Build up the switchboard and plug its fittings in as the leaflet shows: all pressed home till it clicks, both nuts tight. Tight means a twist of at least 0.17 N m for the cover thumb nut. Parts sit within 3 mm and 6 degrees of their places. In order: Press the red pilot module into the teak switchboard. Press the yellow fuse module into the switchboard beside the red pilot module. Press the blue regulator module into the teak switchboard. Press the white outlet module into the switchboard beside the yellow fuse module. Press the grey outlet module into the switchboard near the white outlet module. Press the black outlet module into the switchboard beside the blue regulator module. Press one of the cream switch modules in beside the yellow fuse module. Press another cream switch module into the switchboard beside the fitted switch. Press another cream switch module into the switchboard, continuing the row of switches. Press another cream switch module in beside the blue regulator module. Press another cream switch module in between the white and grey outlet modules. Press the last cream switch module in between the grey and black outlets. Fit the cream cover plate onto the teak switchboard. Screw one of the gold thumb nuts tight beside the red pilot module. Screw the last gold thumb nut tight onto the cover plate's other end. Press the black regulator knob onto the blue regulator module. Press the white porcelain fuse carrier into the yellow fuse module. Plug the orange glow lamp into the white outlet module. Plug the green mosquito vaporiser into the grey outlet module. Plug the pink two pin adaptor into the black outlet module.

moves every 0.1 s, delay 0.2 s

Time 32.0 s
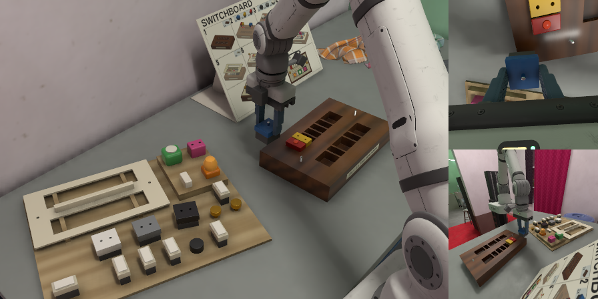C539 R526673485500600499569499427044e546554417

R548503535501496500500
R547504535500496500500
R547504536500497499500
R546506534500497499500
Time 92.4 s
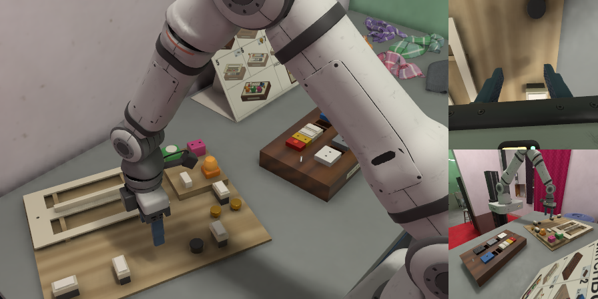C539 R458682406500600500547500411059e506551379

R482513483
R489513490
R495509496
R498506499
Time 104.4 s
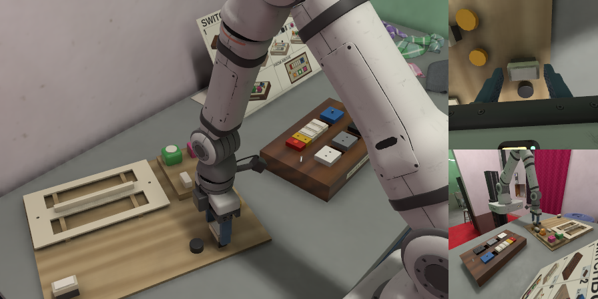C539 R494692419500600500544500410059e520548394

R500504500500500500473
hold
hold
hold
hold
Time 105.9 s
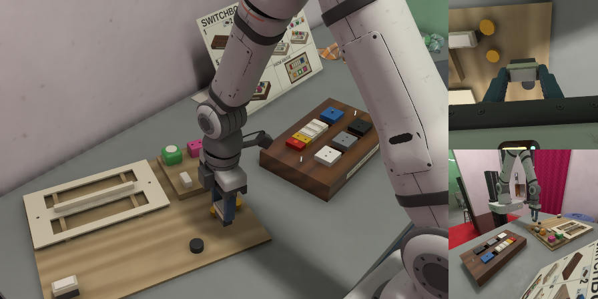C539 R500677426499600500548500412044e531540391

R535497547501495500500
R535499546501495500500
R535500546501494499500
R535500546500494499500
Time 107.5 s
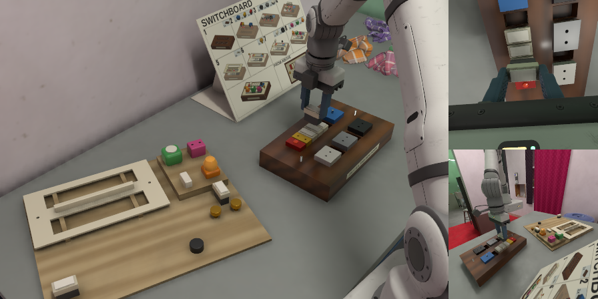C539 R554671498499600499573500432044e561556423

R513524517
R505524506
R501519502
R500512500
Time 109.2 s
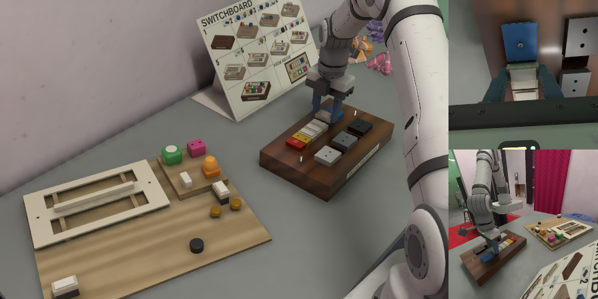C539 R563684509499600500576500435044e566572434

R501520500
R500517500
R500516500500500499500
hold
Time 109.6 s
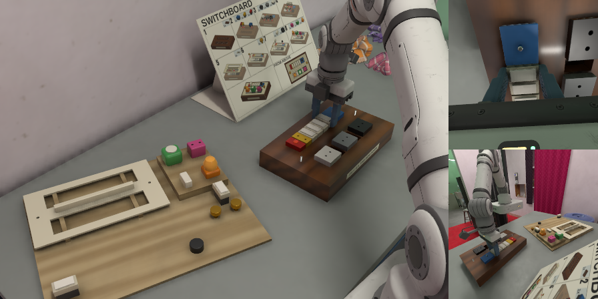C539 R563687509499600500576500435044e566574435

R500512500
R500509500
R500505500
hold
hold
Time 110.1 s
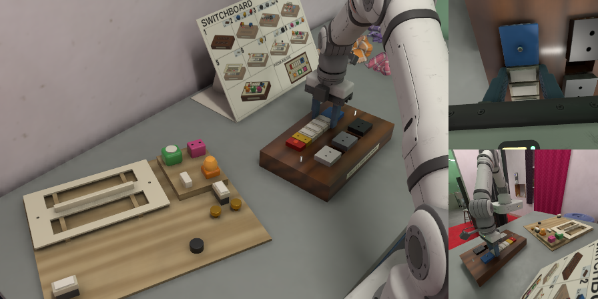C539 R563687509500600500576500435044e566574435

R501504500500500500514
R501503500500500500509
hold
hold
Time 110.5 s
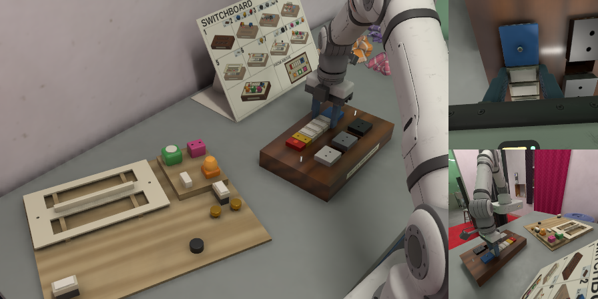C539 R563687509499600500576500434050e567574435

hold
R500502500
R500493500
R498483498500499500506
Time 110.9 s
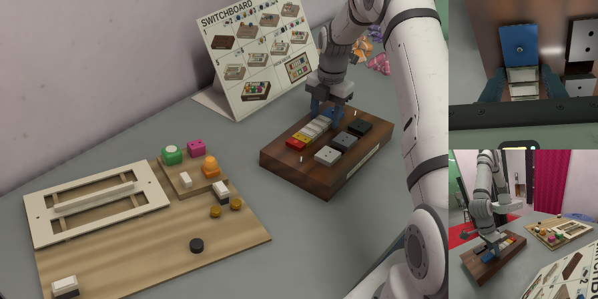C539 R563687509500600500576500435053e566574435

R487478488500496500500
R473481476500493500500
R462490467500491500500
R458499463500490500500
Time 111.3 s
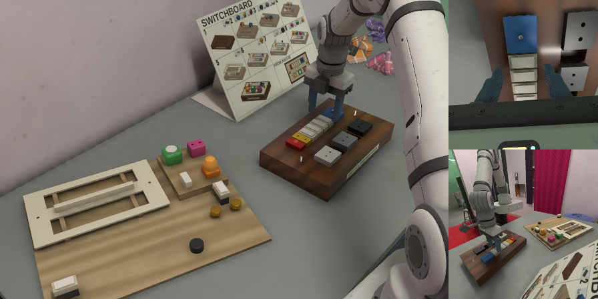C539 R560679506500600500578500437059e566569432

R457504461499489500500
R456505461499489500500
R455505460500490500500
R455506460500490500500
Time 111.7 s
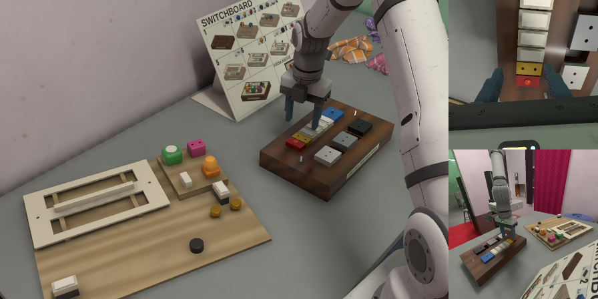C539 R543677491500600500586500449059e557558424

R455506461500489500500
R455506462499489500500
R455505461499490500500
R455505460500490501500
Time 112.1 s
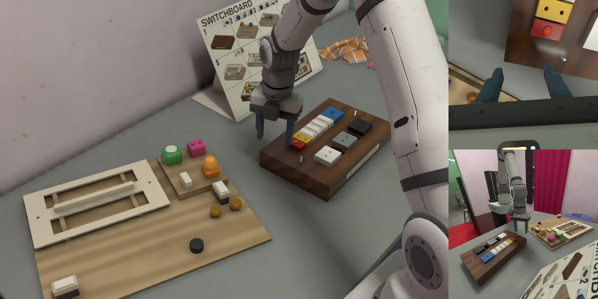C539 R525678475500600500593500462059e547553416

R455504460500489501500
R455505461500489501500
R456506462499489500500
R456506462499490500500
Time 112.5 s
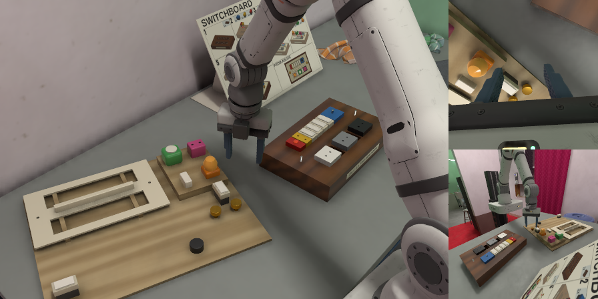C539 R504678457500600500598500478059e534549407

R456505461499490500500
R456505460500489501500
R457506460500489501500
R457506461500490500500
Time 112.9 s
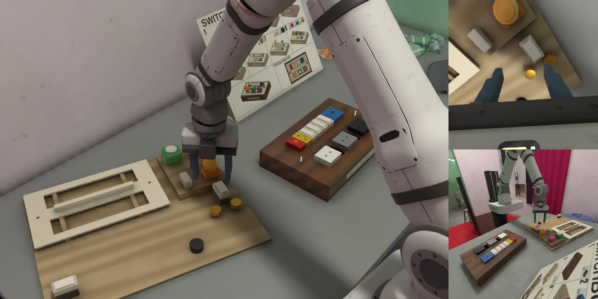C539 R486679442500600500600500493059e524548398

R456506461499490500500
R455505461499489500500
R455504461500489501500
R455504460500489501500
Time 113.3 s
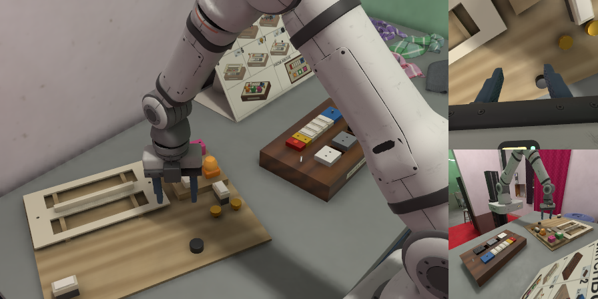C539 R471680428501600500600499506059e517549392

R455504460500490500500
R455505460499490500500
R455506461499489501500
R456507461500489501500
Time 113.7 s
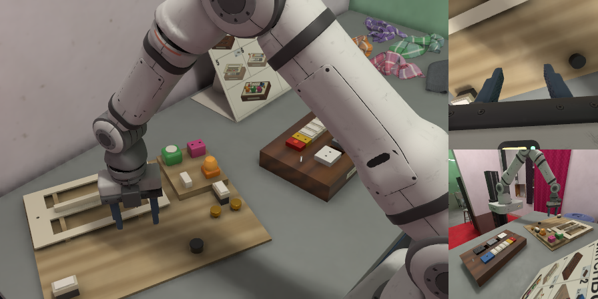C539 R452680412501600500598499521059e507552383

R456507462500490501500
R458508463500490500500
R464511468499491500500
R471513474500493500500
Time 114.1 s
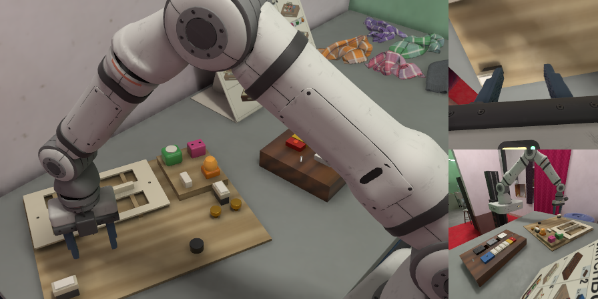C539 R433682394500600500593500537059e495559372

R481515483
R489515490500499501500
R496511496
hold
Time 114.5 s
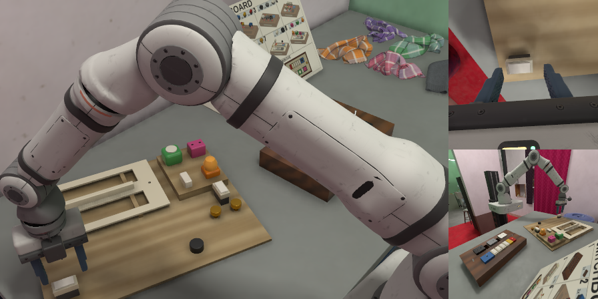C539 R424685386501600500591499542059e490564368

hold
R500511499
R500518498
R500520499
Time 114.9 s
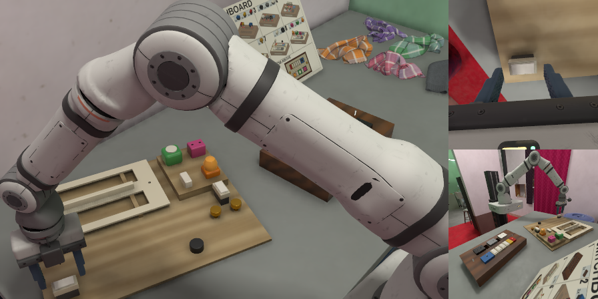C539 R424686386500600500591500542059e489565368

R500516500
R500511500
hold
hold
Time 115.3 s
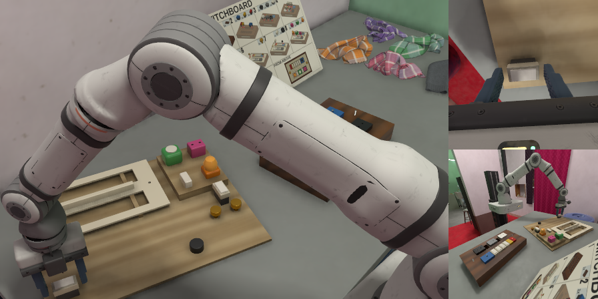C539 R424692385500600500591500542059e487569368

R501504500500499500473
hold
hold
hold
hold
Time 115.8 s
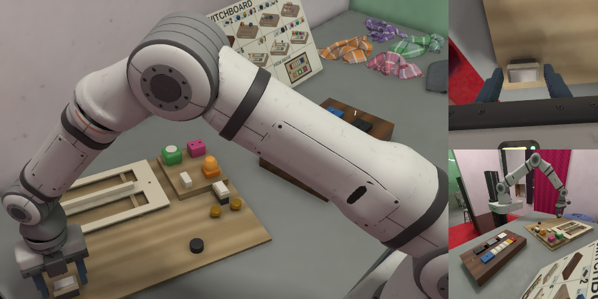C539 R424693385500600500590500543059e487569368

hold
hold
hold
hold
hold
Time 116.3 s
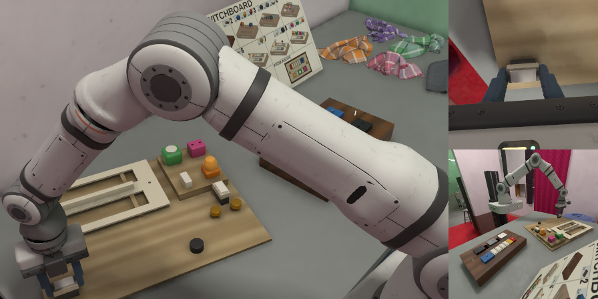C539 R424693385500600500590500543045e487569368

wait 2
R501492501500502500500
R504481503500504500500
R513471510500507500500
R524471517500508500500
R535476524500510500500
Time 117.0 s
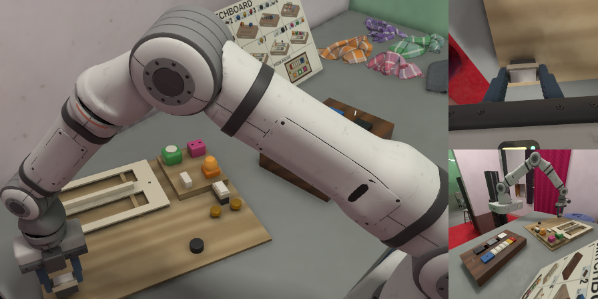C539 R425687386500600500592500540044e491564368

R543484528500510500500
R547492531500511499500
R547497531500511499500
R547500531500511499500
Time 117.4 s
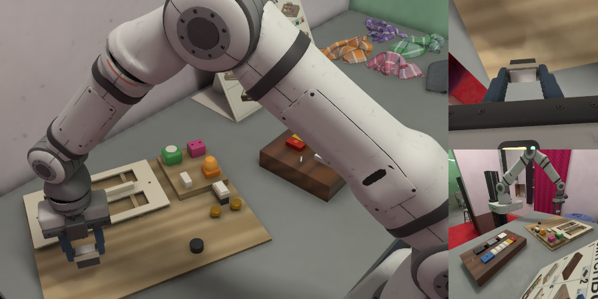C539 R439677396499600500596501527044e502552373

R547501531500510500500
R548500532500510500500
R548500532500511500500
R549500531500511499500
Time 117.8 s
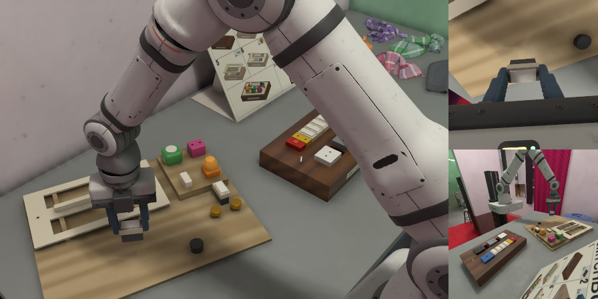C539 R456675407500600500599500514044e510547378

R549501531500511499500
R549501531500510499500
R549501531500510500500
R548500532501511500500
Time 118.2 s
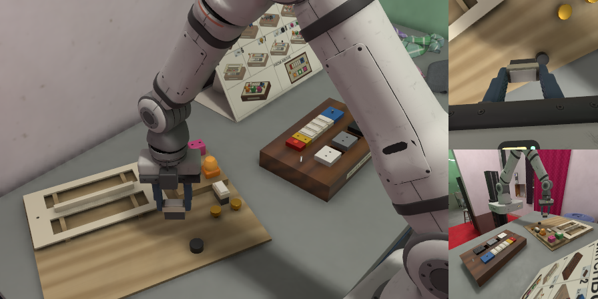C539 R475674420499600499600501498044e520543385

R547499531501511499500
R547500530500511499500
R548502530500511499500
R549502532500511500500
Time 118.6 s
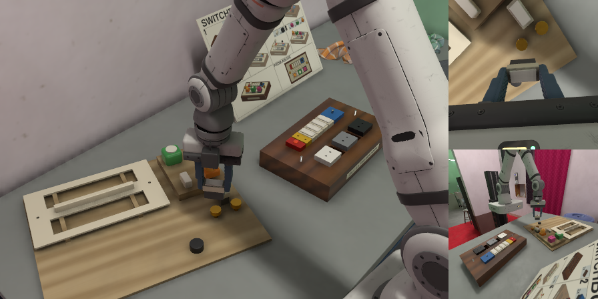C539 R497672434499600500598501482044e534539393

R548501532501510499500
R548500532501510499500
R547500531500510499500
R547500533500511500500
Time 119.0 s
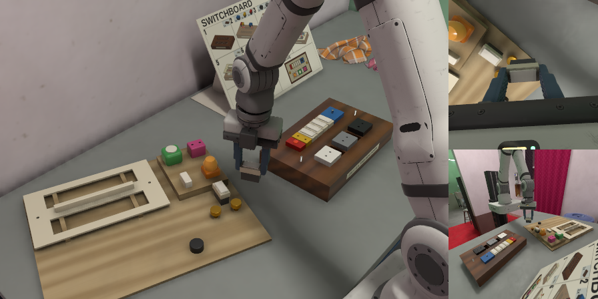C539 R517671447500600500594500467044e544539399

R547501533500511500500
R548501533500511500500
R548501532500511499500
R548501531501511499500
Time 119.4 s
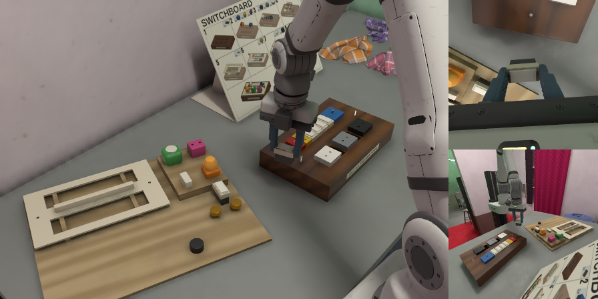C539 R536670460499600499588500453044e554541405

R547502531501510499500
R545506530500510500500
R541511529500509500500
R530521520500506499500
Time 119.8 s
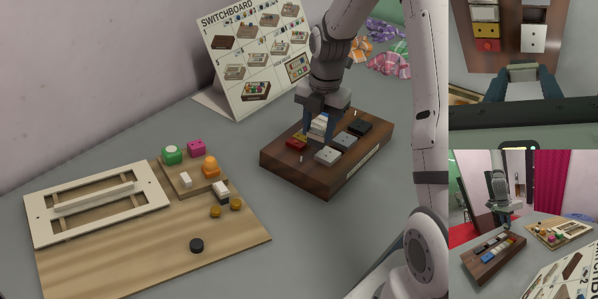C539 R553669471499600500581500442044e562543409

R518526512501503499500
R507525505
R502519502
R499512500
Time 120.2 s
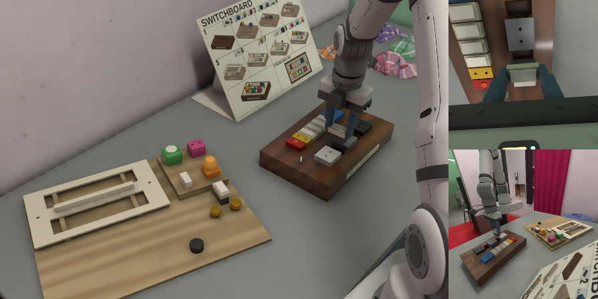C539 R566675480500600499576500435044e568549417

R499507500
hold
hold
hold
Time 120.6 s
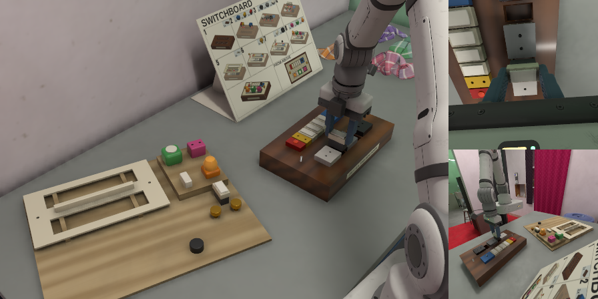C539 R566679481500600500576500435044e568552419

R499508499
R499513499
R499516499
R500514500
R500509500
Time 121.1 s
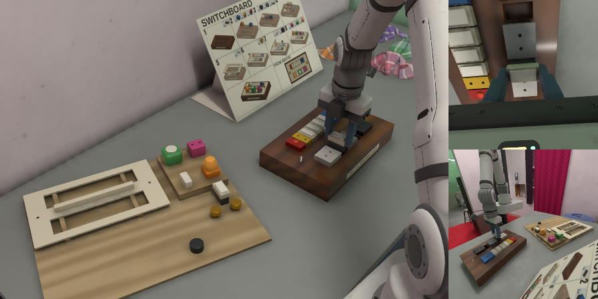C539 R566681481500600500576500435044e568553421

hold
hold
R500509500
R500515500
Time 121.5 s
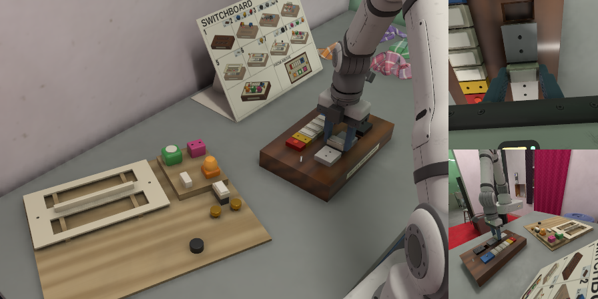C539 R566684481500600500576500435044e568554421

R500518500
R500519499
R500516499
R500515499
